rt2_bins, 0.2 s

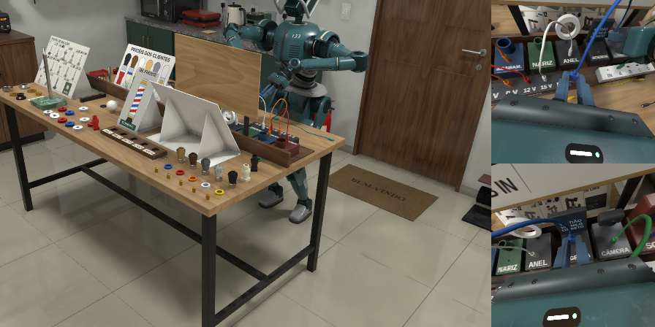R 672 45 150, 78 1 -63, 2 -100 1, 12. L 548 208 180, 74 -27 -62, -36 -93 -2, 16. Base. Camera 2203 1553 872, -68 -59 -44, -67 74 4

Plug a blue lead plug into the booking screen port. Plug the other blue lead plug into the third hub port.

0 133 130 108 129 124 127 255 129 127 128 125 127 132 255 128 128 128
